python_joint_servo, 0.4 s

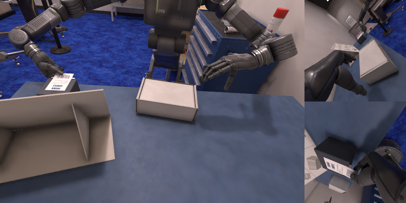R joints 69 54 -83 37 144 -85 70, 531 -391 77, 16 99 0, 0 0 -100, 0, tips 15 39 124, 17 51 125, 7 44 67, -10 41 60, -21 40 54. L joints 42 56 -26 92 112 -71 -66, 488 258 167, 23 -33 -91, -15 92 -37, 92, tips 15 8 124, 21 -98 127, 4 -101 126, -13 -101 121, -28 -101 104. Torso joints 299. Base. Camera 1017 109 503, -72 -11 -69, -23 97 8
right.servo_j([1.199, 0.934, -1.456, 0.645, 2.519, -1.488, 1.227])
right.gripper.move(0.000)
right.move_thumb(0.015, 0.039, 0.124)
right.move_index(0.017, 0.051, 0.125)
right.move_middle(0.007, 0.044, 0.067)
right.move_ring(-0.010, 0.041, 0.060)
right.move_little(-0.021, 0.040, 0.054)
left.servo_j([0.737, 0.977, -0.462, 1.607, 1.948, -1.243, -1.148])
left.gripper.move(0.092)
left.move_thumb(0.015, 0.008, 0.124)
left.move_index(0.021, -0.098, 0.127)
left.move_middle(0.004, -0.101, 0.126)
left.move_ring(-0.013, -0.101, 0.121)
left.move_little(-0.028, -0.101, 0.104)
torso.move(0.299)
base.move(0.000, 0.000, 0.000)

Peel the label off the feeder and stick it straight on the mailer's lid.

right.servo_j([1.212, 1.065, -1.446, 0.846, 2.510, -1.450, 1.296])
right.move_thumb(0.015, 0.043, 0.123)
right.move_index(0.017, 0.046, 0.124)
right.move_ring(-0.010, 0.041, 0.059)
right.move_little(-0.021, 0.039, 0.055)
left.servo_j([0.669, 0.972, -0.566, 1.830, 1.532, -0.747, -0.481])
left.gripper.move(0.067)
left.move_thumb(0.015, -0.007, 0.125)
left.move_index(0.021, -0.088, 0.126)
left.move_middle(0.004, -0.086, 0.126)
left.move_ring(-0.013, -0.083, 0.121)
left.move_little(-0.028, -0.094, 0.107)
torso.move(0.300)
